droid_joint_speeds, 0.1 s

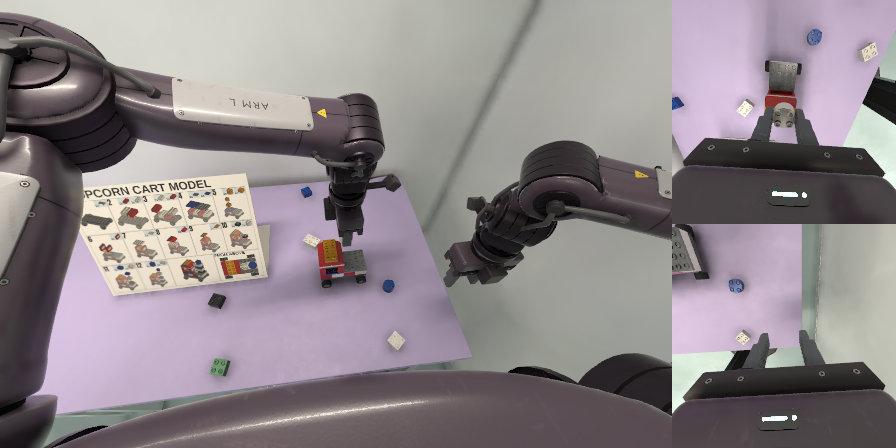R joints 128 79 -131 137 -83 2 -35, 318 -300 177, 0 0 -100, 2 -100 0, 43. L joints 111 -2 -111 87 -69 22 -90, 446 -70 198, 0 0 -100, -100 -1 0, 30. Torso joints 721. Base. Camera 128 -12 664, 60 -7 -80, -12 -99 0

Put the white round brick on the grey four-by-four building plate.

[-0.03, -0.03, 0.00, 0.00, 0.03, -0.02, 0.02, 0.61, -0.19, -0.09, -0.12, -0.11, 0.12, -0.13, 0.00, 0.84, 0.000, 0.000, 0.000, 0.00]
